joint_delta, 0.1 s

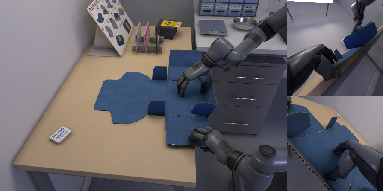R joints 26 30 -53 106 12 -68 48, 540 -18 18, 1 1 -100, 95 32 2, 74, tips 17 0 123, 28 91 125, 6 90 124, -17 92 121. L joints -15 14 14 105 100 -53 -82, 506 254 12, 59 -48 -65, -51 40 -76, 31, tips 17 -22 124, 26 -70 125, 6 -69 125, -15 -70 121. Torso joints 677. Base. Camera 588 865 699, 14 -76 -63, -99 -16 -3

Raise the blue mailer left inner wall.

R494501496485497514500497t499503500i500499500m500501501r500500500 L495503502509499500508495t500499500i499505500m500505500r500505500 B500500500
